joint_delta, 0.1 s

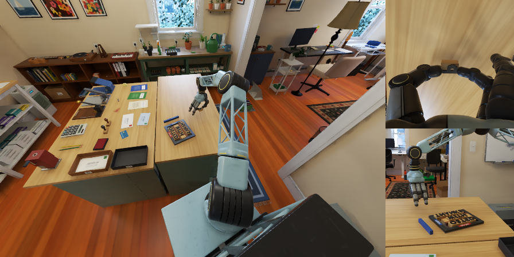R joints 38 64 31 62 -32 62 -100, 855 -346 60, -1 1 -100, -5 100 1, 32, tips 0 -29 158, 30 99 173, 0 26 160, -30 102 173. Torso joints 555. Camera 11 167 845, 60 -31 -74, -45 -89 0

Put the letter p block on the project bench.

R506527496445499519467485t500502499i500500500m500496498r500500500
